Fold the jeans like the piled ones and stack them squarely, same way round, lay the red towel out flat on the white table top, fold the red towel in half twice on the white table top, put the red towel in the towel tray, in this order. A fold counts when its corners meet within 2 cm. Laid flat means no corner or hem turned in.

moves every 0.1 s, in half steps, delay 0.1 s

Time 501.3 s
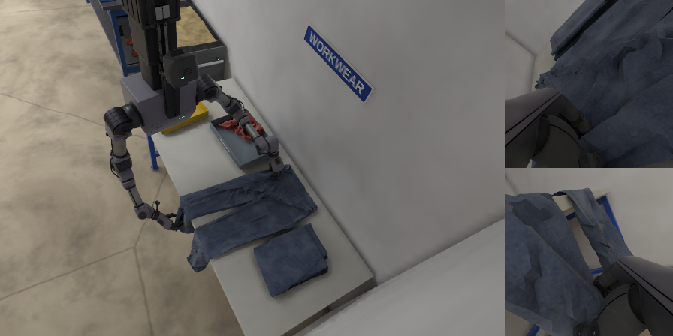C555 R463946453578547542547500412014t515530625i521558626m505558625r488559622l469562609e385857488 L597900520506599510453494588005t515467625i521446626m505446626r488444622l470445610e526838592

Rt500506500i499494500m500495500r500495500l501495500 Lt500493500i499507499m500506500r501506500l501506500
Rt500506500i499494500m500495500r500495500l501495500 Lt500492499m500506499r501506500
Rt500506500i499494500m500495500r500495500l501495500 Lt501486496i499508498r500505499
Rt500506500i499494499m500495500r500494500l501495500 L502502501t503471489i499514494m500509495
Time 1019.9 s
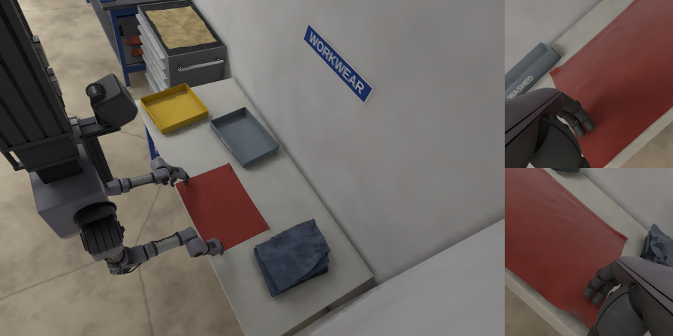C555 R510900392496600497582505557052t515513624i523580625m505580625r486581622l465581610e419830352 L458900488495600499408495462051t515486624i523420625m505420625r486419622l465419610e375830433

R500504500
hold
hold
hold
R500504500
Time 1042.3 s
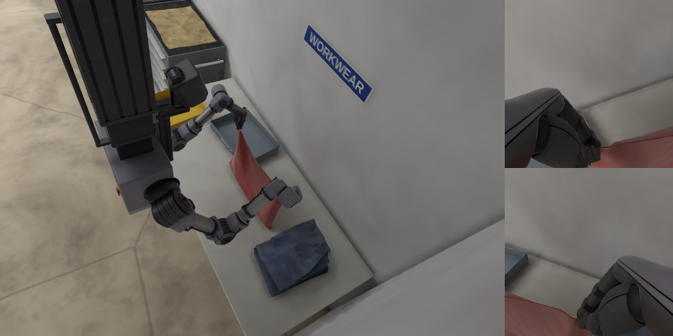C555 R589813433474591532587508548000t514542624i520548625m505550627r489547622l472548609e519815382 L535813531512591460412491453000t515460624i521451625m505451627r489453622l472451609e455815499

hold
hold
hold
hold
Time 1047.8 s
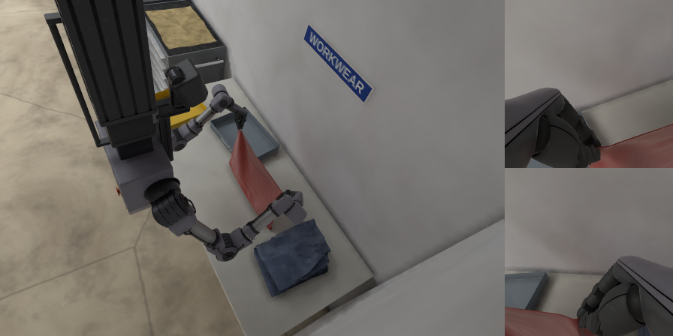C555 R590814433459573554587515547000t513543624i520548625m505550627r489547622l472548609e522814367 L536814532513591461412492453000t515460624i521451625m505451627r489453622l472451609e455815500

R505496507480496479500 L507500504
R503496506480496479500 L505500503501500498500
R503498506480496479500 L504500505502500497500
R502498505481496480500 L504502505
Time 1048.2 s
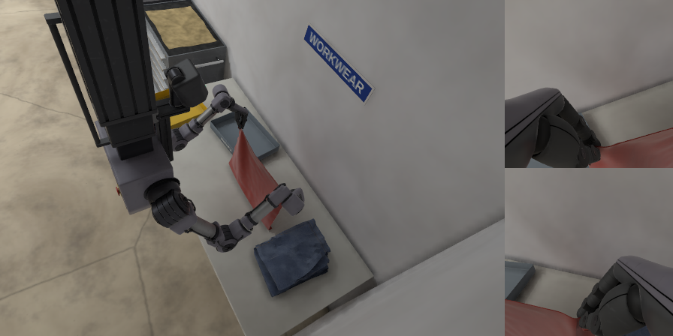C555 R592814434468585543588509547000t513543624i520548625m505550627r489547622l472548609e521814374 L537814533514591461412493453000t515460624i521451625m505451627r489453622l472451609e455814500

R498502503483498481500 L502506501501500498500
R488516498490498485500 L490516494504500497500
R477530492496498491500 L477528487
R472536484498500495500 L471536482504500497500
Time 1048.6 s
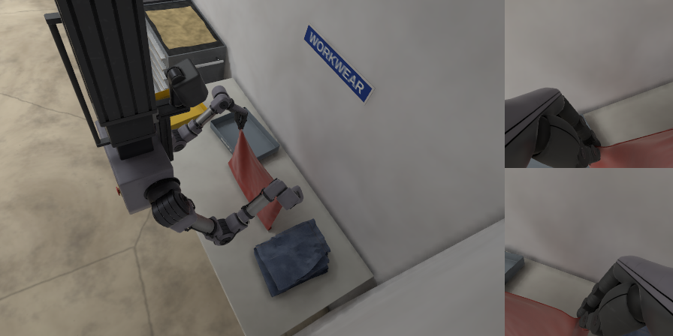C555 R591816434478591534588503548000t513543624i520548625m505550627r489547622l472548609e517816382 L536816533515592463412496453000t515460625i521451625m505451627r489453622l472451609e454815499

R475534484498500495500 L473534483506500497500
R472534484498500495500 L472534484506500497500
R469538482498500495500 L470536483504500497500
R464540482500500496500 L465540480504500497500
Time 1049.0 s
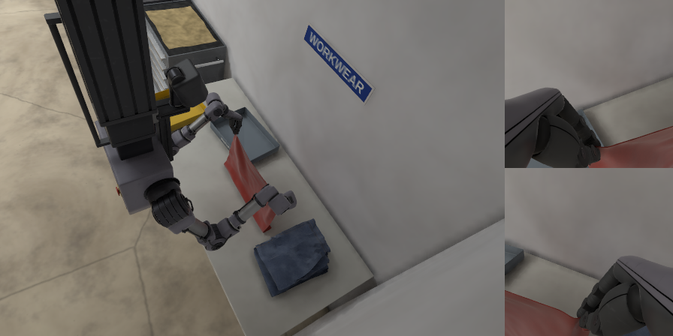C555 R585823430482593533588500548000t513543624i520548625m505550627r489547622l472548609e509821378 L530823529517593467412500453000t515460625i521451625m505451627r489453622l472451609e446821494

R462542478500500496500 L463544477505500498500
R460544477500500496500 L461544476
R460544477498500495500 L460544477503500499500
R459544479 L460544477504500497500
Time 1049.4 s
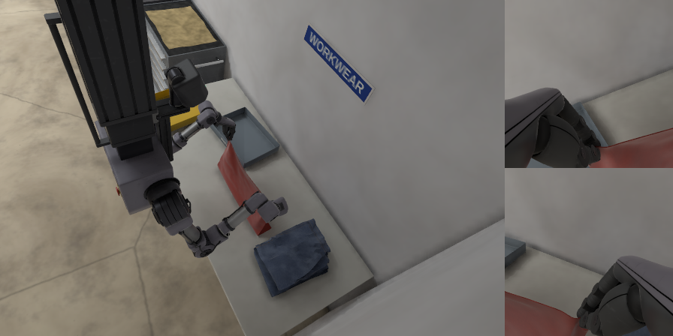C555 R577832426485593533588497548000t513543624i520548625m505550627r489547622l472548609e498826372 L522832525518593469412502453000t515460625i521451625m505451627r489453622l472451609e435826487

R460544477499500497500 L460546477504500497500
R460546477500500496500 L461546476504500497500
R460544477498500495500 L460544477505500498500
R459546479 L460544477
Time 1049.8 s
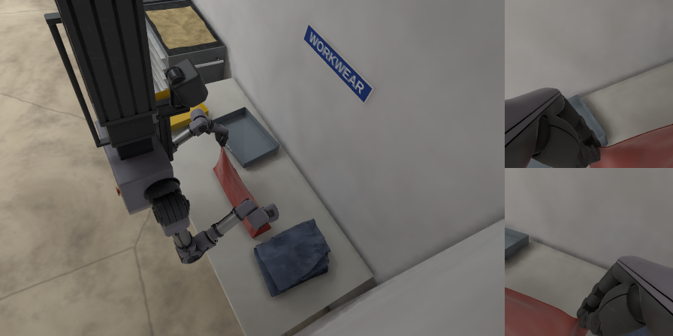C555 R569841421488594533588495547000t513543624i520548625m505550627r489547622l472548609e485829365 L514842520520594472412505453000t515460625i521451625m505451627r489453622l472451609e423829480

R460544477500500496500 L460544477503500499500
R459546479500500496500 L460544477504500497500
R459546479498500495500 L460544477505500498500
R462542478498500495500 L462544478505500498500
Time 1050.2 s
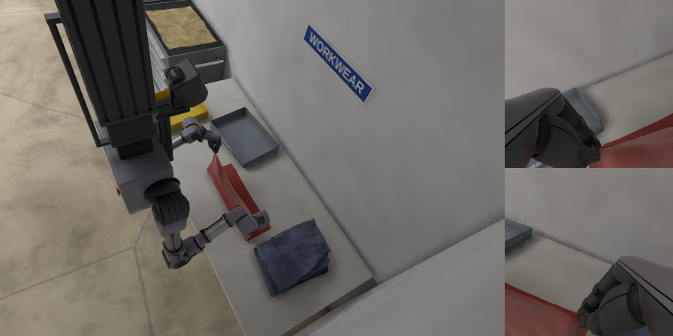C555 R560851417491594532588492547000t513543624i520548625m505550627r489547622l472548609e472830360 L505851516521595475412507453000t515460625i521451625m505452626r489453622l472451609e412830473

R462542478498500495500 L462542478504498497500
R460540477501500494500 L461542476505498496500
R459540479502500492500 L461540476506500494500
R462538478500500491500 L463538477507500495500
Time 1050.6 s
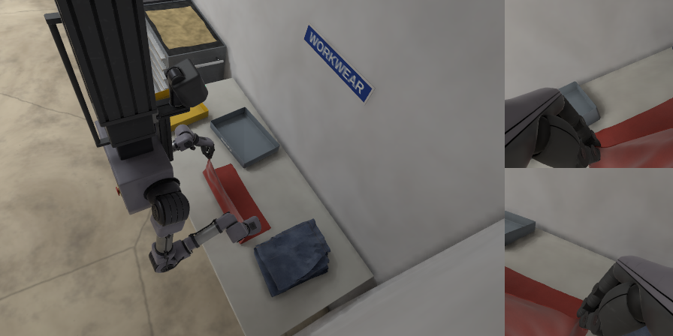C555 R552860413495595532587488547000t513543624i520548625m505550627r489547622l472548609e460828355 L497860511523595479412511453000t515460625i521451625m505452626r489453622l472451609e401829465

R463538479499500493500 L461536480507500495500
R463538479502500492500 L461538480506500494500
R462538478502500492500 L462538478506498494500
R460540477500502491500 L463538477505498496500
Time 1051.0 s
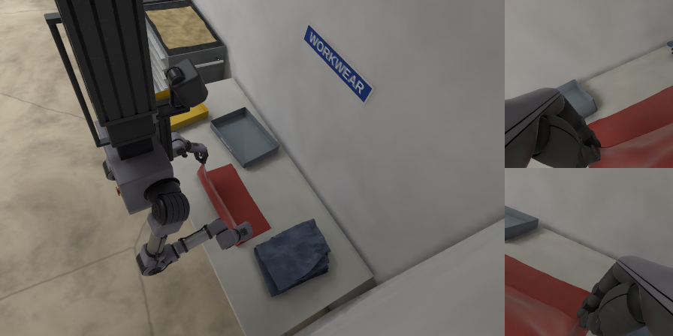C555 R544867408501594533586483547000t513543624i520548625m505550627r489547622l472548609e449825351 L489867507527595483413517454000t515460625i521451625m505452626r489453622l472451609e391825458

R462540478500502491500 L461540476506500497500
R461540480502500492500 L462538478507500495500
R462538478501500494500 L462538478506498494500
R463538477499500493500 L463538477506498494500
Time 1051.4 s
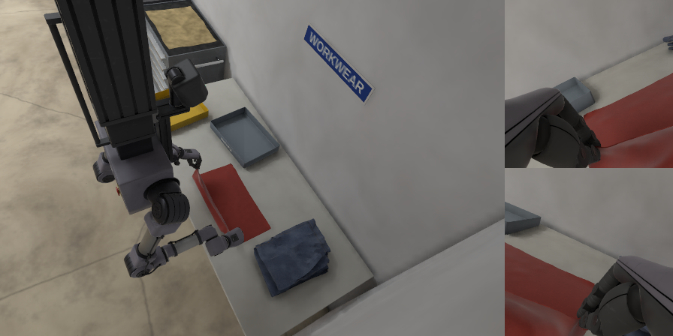C555 R536876404507594533586478547000t513543624i520548625m505550627r489547622l472548609e439821348 L482875503531594488414522454000t515460625i521451625m505452626r489453622l472451609e383821451

R465536480500500491500 L463536479505500496500
R477524487 L476524489504500497500
L492508498
hold
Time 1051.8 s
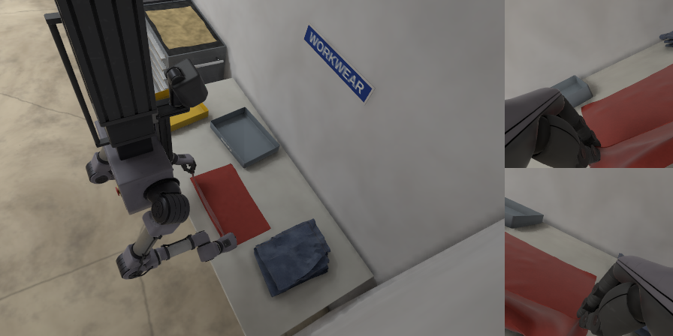C555 R530882400511594533585474546000t513543624i520548625m505550627r489547622l472548609e433818345 L475881499533594491415526454000t515460625i521451625m505452626r489453622l472451609e377818448

hold
hold
hold
hold
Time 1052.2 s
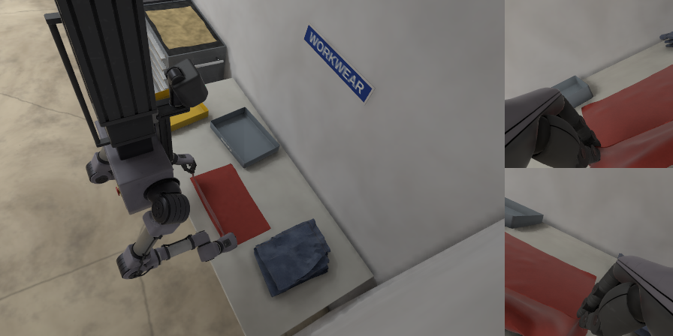C555 R531881401511594533585474546000t513543624i520548625m505550627r489547622l472548609e433818345 L476881499533594491415526454000t515460625i521451625m505452626r489453622l472451609e377818447

hold
hold
hold
hold
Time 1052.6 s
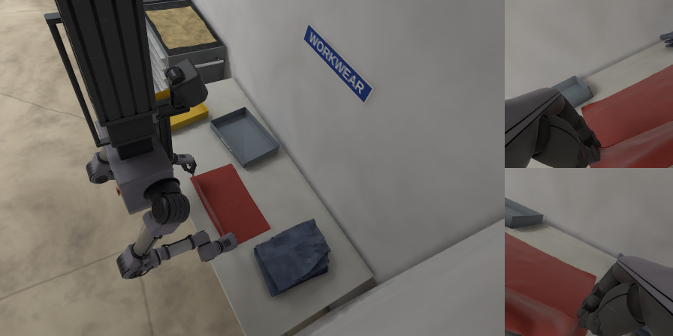C555 R531881401511594533585474546000t513543624i520548625m505550627r489547622l472548609e433818345 L476881499533594491415526454000t515460625i521451625m505452626r489453622l472451609e377818447

hold
R484500491 L484502491
R469502482 L468502484
R459506475 L459506479
R461510476 L461510480
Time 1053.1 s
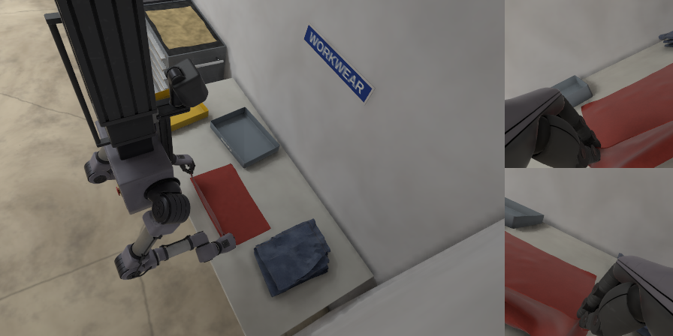C555 R528882399511594533585474546000t513543624i520548625m505550627r489547622l472548609e431816344 L473882498533594491415525454000t515460625i521451625m505452626r489453622l472451609e375816446

R464514478 L462516481
R463520479 L463520479
R465524480 L467522481
R469526482 L470526483
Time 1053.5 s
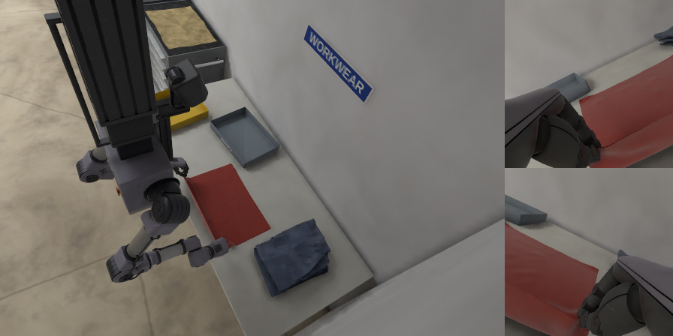C555 R520884394511594533585474546000t513543624i520548625m505550627r489547622l472548609e426811340 L464885494533594491415526454000t515460625i521451625m505452626r489453622l472451609e369812444

R472528484 L472530484
R474532485 L472532484
R477534485 L476534486
R480538486 L476536489
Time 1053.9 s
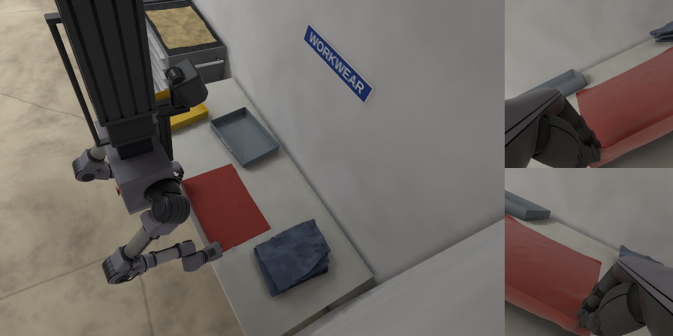C555 R513890391511594533585474546000t513543624i520548625m505550627r489547622l472548609e424809338 L458890490533594491415526454000t515460625i521451625m505452626r489453622l472451609e366809444

R483540490 L481538489
R486538492 L484538491
R492524493 L493524496
L498508499
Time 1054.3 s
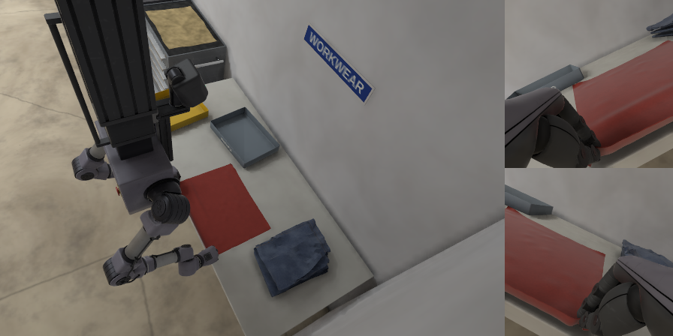C555 R510899389511594533585474546000t513543624i520548625m505550627r489547622l472548609e425809336 L454898488533594491415526454000t515460625i521451625m505452626r489453622l472451609e365810446

hold
hold
hold
R497498498t504520491i499489495r500501500 L497498498t503477491i499512495m500507496
R492498498t503509496i500499499m500501498r499508501l498508502 L493496496t502488495i500502499m500498498r499492501l499493502
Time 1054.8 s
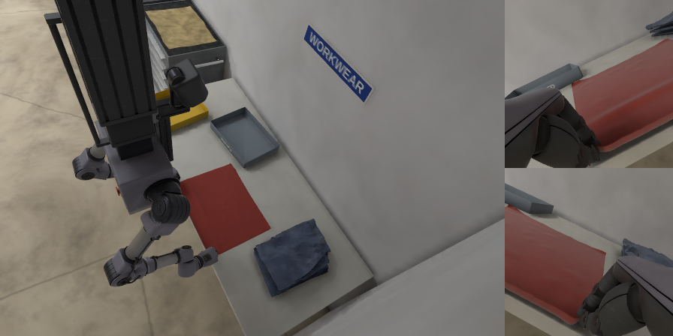C555 R509899388511594533585474546000t513543624i520548625m505550627r489547622l472548609e426809336 L454899488533594491415526454000t515460625i521451625m505452626r489453622l472451609e366810446

R493498496t502487500i502518502m500513500r498522502l496521502 L493496496t501510499i502482502m500483500r498477502l496479502
Rt501473501i503527501m500528499r497532501l494529500 Lt500525500i503470501m500474500r497471500l494471500
Rt502469501i503528500m500526500r498522500l496521499 Lt500529501i503471499m500473500r498480499
Rt500480500m500516499r499509498l498510499 Lt500519500i502483498m500484499r499492498
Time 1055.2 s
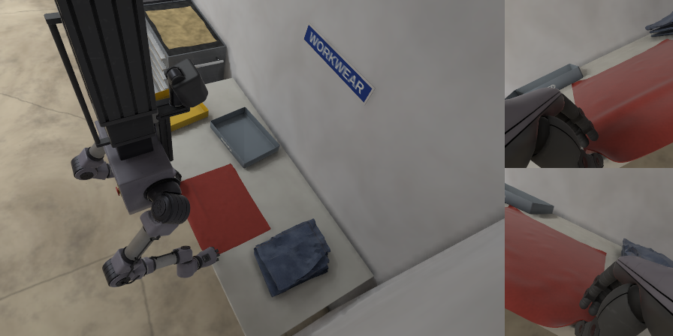C555 R508899388511594533585474546028t515526625i522568626m505570626r487573624l467572611e425809336 L453899487533594491415526454029t515475625i523430627m505431626r487429623l467427610e365809446

Rt500493499m500506499r500504498l499505499 Lt500507500m500493500r499493499l499495499
R501492498t500499500 L499492502m500498500
R503470495m500501500 L497470505m500499500
R505450491 L497452510r500499500
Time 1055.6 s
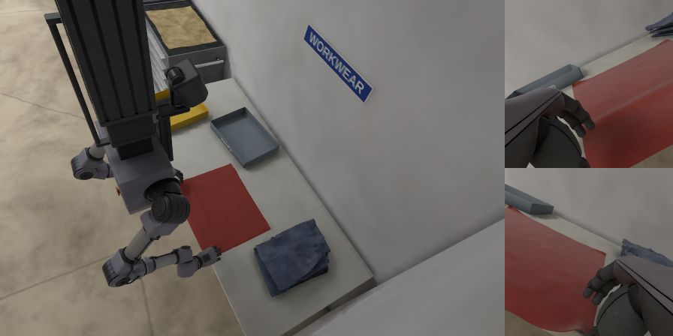C555 R509896387511594533585474546052t515513624i524580626m505580625r486580621l465580609e424808335 L453896488533594491415526454052t515487625i524419625m505420626r486419621l465419609e364808445

R508444493499500502500 L500446512499500502500
R515444502498500503500 L509446512498500503500
R520444509497500505500 L517444514497500505500
R523450513496500507500 L523448515497500505500
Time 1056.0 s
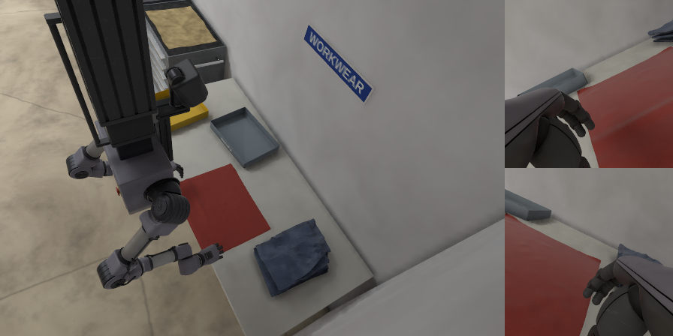C555 R511886387509594532585476547052t515513625i524580625m505580625r486580621l465580609e422805333 L454886490531594490414523454052t515487625i524419625m505420625r486419622l465419609e361805444

R526452515496500507500 L527452517497500505500
R531454518497502505500 L531456518497500505500
R537456521498502503500 L537456521497500505500
R533466519498500503500 L531464518498500503500
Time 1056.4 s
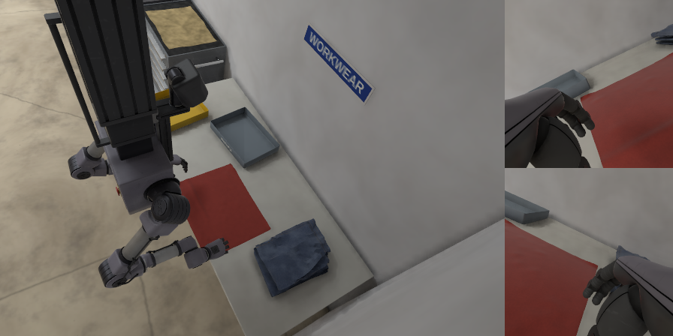C555 R516876390505595530586481547052t515513625i524580625m505580625r486580621l465580609e423806334 L459876493527595487413519454052t515487625i524419625m505420625r486419622l465419609e362807445

R519480511 L517480510
L503494502
L498500499
hold
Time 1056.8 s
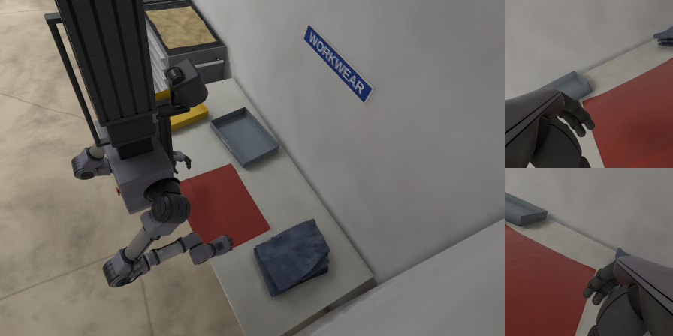C555 R520873392503596529586483547052t515513625i524581625m505580625r486580621l465580609e425809335 L462872495526596487413517454052t515487625i524419625m505420625r486419622l465419609e365809446

R509502505498500499500 L511504504501500503500
R528510520490500501500 L532512513504500509500
R547518535486502501500 L554516521507498516500
R556520543483502502500 L563518526509498517500
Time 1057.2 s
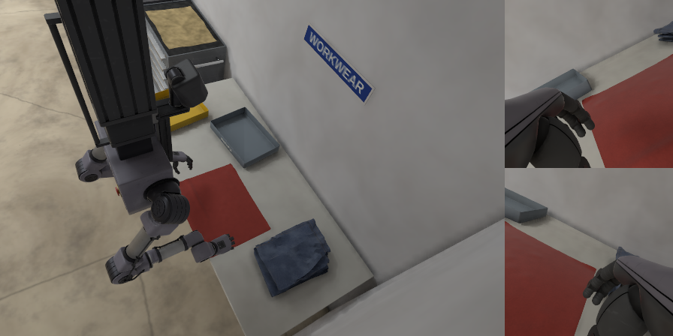C555 R523874394503597525587485548052t515513625i524581625m505580625r486580621l465580609e427811339 L466874497522597489413514454052t515487625i524419625m505420625r486419622l465419609e369812445

R552518538483500502500 L560520524507500516500
R550518537480500503500 L557522525507500516500
R552518538481502501500 L560520524509498517500
R554518542481502501500 L561520525509498517500
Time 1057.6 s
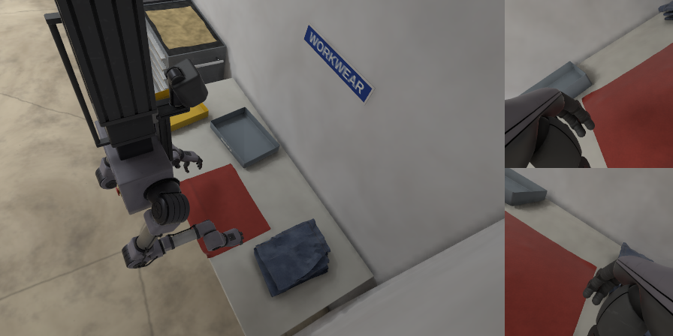C555 R536879403501599511587493548052t515513625i524581625m505580625r486580621l465580609e438823361 L480879503509599495412506453052t515487625i524419625m505420625r486419622l465419609e393823443

R552520538483502502500 L558520523507500516500
R550524537487502502500 L557524525507500513500
R550528533490500501500 L556526527504498509500
R550532530 L553532525
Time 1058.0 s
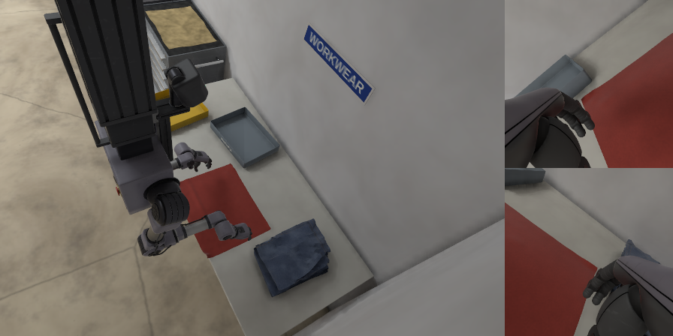C555 R545883409500600502588499548052t515513625i524581625m505580625r486580621l465580609e446827370 L491883508501600499412500453052t515487625i524419625m505420625r486419622l465419609e405827446

R548536529 L548534525502500501500
R547536526 L546534524
R548534525 L548534525
R549534527 L550536526
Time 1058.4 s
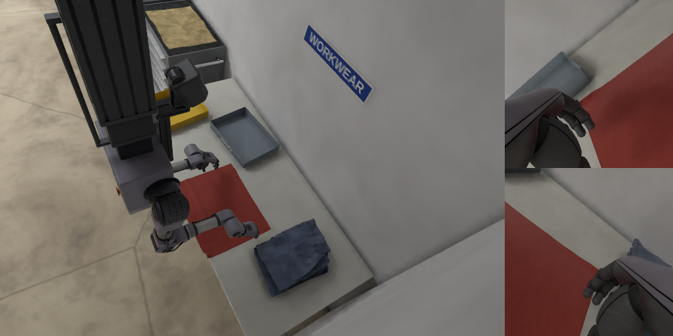C555 R556891415500600500588500548052t515513625i524581625m505580625r486580621l465580609e458829375 L501890513499600500412499453052t515487625i524419625m505420625r486419622l465419609e416829452

R550534530 L552536527
R551532528 L552532527
R552528527 L553526525
R555518529 L555518529
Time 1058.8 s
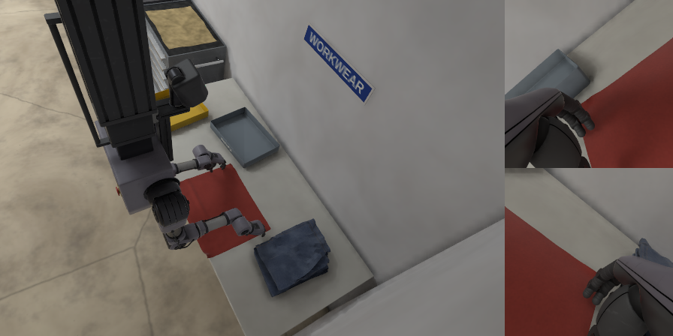C555 R566898421500600500588500548052t515513625i524581625m505580625r486580621l465580609e470830380 L512898518499600500412499453052t515487625i524419625m505420625r486419622l465419609e426829460

R557508530 L555510533
R559504529 L556506536
R553500525 L549500532
R527498513 L527498517
